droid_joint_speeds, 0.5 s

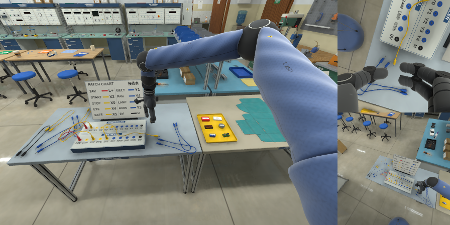R joints 105 14 -110 90 -71 16 151, 800 46 191, -2 5 -100, 96 27 -1, 22, tips 0 -23 159, 15 21 160, -15 21 160. Torso joints 724. Base. Head -5 38. Camera 144 -11 752, 78 -7 -62, -9 -100 0

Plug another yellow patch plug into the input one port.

[-0.24, -0.04, -0.13, -0.15, 0.10, -0.22, 0.23, 0.86, 0.000, 0.000, 0.000, 0.000, 0.000, 0.000, 0.000, 0.000, 0.000, -0.003, 0.000, 0.000, 0.000, 0.00, 0.00]
